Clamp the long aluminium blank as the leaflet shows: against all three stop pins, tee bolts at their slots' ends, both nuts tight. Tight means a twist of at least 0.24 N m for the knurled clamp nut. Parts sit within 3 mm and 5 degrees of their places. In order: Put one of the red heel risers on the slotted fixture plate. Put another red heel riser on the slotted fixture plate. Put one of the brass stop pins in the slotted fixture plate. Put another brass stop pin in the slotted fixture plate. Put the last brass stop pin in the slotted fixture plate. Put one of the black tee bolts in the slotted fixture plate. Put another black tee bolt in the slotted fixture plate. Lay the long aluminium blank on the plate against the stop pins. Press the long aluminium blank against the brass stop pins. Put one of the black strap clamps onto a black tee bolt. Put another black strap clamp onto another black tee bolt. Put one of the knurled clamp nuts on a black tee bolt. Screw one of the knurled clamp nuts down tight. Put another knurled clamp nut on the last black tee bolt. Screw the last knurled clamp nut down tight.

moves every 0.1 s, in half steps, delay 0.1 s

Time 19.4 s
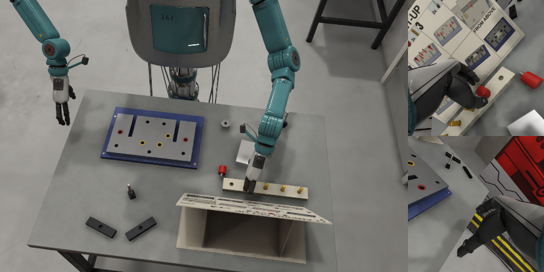C557 R388763450500600500497500400096t515488623i521606624m504606625e352674523 L550778387500600500528500596043t515481624i521424625m504423625e579725479

L500520500498502499500t500494499i500504500m500502500
L500516500t500499500i500501500m500500501
L500512500t500502500m500501500
hold
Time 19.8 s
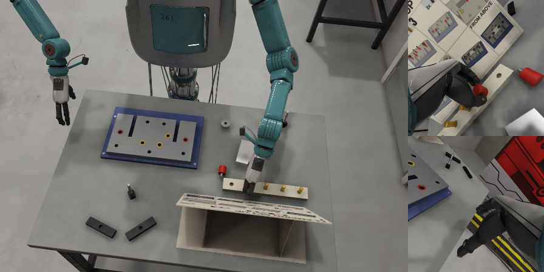C557 R388763450500600500497500400096t515488623i521606624m504606625e352674523 L550782387500600499529501596039t515479624i521426625m504424625e578726479

hold
hold
Lt500495500i500505500m500505500
Lt500490500i500510500m500510500
Lt500497500i500502500m500501500
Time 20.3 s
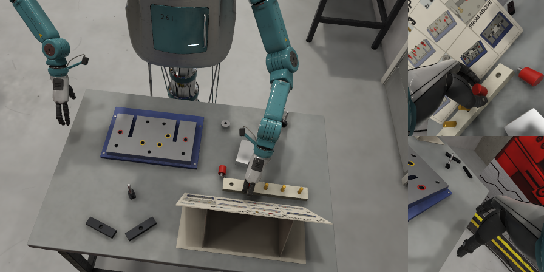C557 R388763450500600500497500400096t515488623i521606624m504606625e352674523 L550782387500600499529501596028t515475624i521432625m504432625e578726479

Li500500501m500501500
Lt500502500i500501500m500501500
Lt500496500i500504500
Lt500499500
